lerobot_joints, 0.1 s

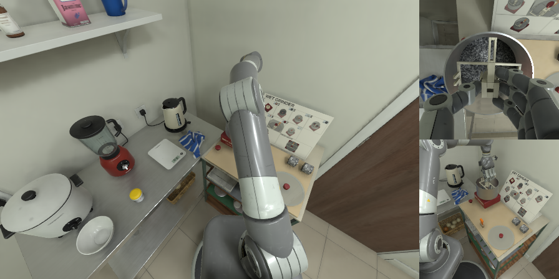R joints -23 47 -41 68 -1 90 84, 724 1 1166, -2 -5 -100, -57 -82 5, 28, tips 0 -25 176, 30 19 177, 0 26 179, -30 18 177. Torso joints 879. Base. Camera 18 161 1745, 64 4 -76, 6 -100 0
{"j1.pos": -23.4, "j2.pos": 46.9, "j3.pos": -40.5, "j4.pos": 67.5, "j5.pos": -0.6, "j6.pos": 90.5, "j7.pos": 83.5, "grip.pos": 18, "thumb_x.pos": 0.0, "thumb_y.pos": -24.8, "thumb_z.pos": 175.8, "index_x.pos": 30.3, "index_y.pos": 18.8, "index_z.pos": 176.9, "middle_x.pos": 0.0, "middle_y.pos": 26.2, "middle_z.pos": 178.9, "ring_x.pos": -30.3, "ring_y.pos": 18.1, "ring_z.pos": 176.8, "t1.pos": 879.4, "forward.pos": 0.0, "left.pos": 0.0, "turn_left.pos": 0.0}

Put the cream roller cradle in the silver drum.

{"j1.pos": -23.5, "j2.pos": 47.6, "j3.pos": -40.2, "j4.pos": 68.9, "j5.pos": 0.9, "j6.pos": 87.8, "j7.pos": 84.2, "grip.pos": 8, "thumb_x.pos": 0.0, "thumb_y.pos": -19.7, "thumb_z.pos": 174.5, "index_x.pos": 30.3, "index_y.pos": 18.9, "index_z.pos": 176.9, "middle_x.pos": 0.0, "middle_y.pos": 17.8, "middle_z.pos": 176.0, "ring_x.pos": -30.3, "ring_y.pos": 17.5, "ring_z.pos": 176.9, "t1.pos": 879.4, "forward.pos": 0.0, "left.pos": 0.0, "turn_left.pos": 0.0}
